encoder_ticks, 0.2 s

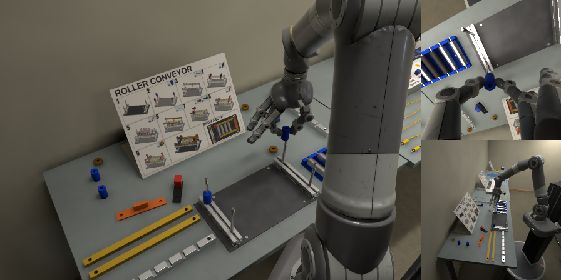R joints 55 17 -2 111 -15 60 -114, 325 -406 981, 0 0 -100, 77 64 0, 18, tips 0 -24 175, 30 108 170, 0 17 178, -30 99 175. Torso joints 730. Base. Camera 86 347 1635, 41 -61 -67, -84 -55 -1
2671,2247,2021,3313,1873,2733,755,18,0,-24,175,30,108,170,0,17,178,-30,99,175,730,0,0,2048

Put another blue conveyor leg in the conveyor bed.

2676,2253,2019,3310,1874,2728,749,3,0,-15,172,30,108,170,0,5,173,-30,98,175,730,0,0,2048
